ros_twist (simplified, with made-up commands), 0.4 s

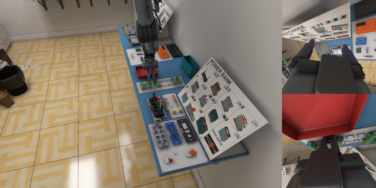R 154 -173 844, 1 -45 -89, 100 2 0, 17. L 325 329 1114, 20 30 -93, -41 -84 -35, 94. Base. Camera -84 -1002 1622, 14 67 -73, 98 -20 0

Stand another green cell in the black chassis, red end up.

right_twist: {linear: {x: -0.003, y: -0.007, z: 0.073}, angular: {x: 0.13, y: -0.05, z: -0.04}}
right_gripper: {position: 0.000}
left_twist: {linear: {x: 0.000, y: 0.000, z: 0.000}, angular: {x: 0.00, y: 0.00, z: 0.00}}
left_gripper: {position: 0.094}
cmd_vel: {linear: {x: 0.000, y: 0.000}, angular: {z: 0.000}}
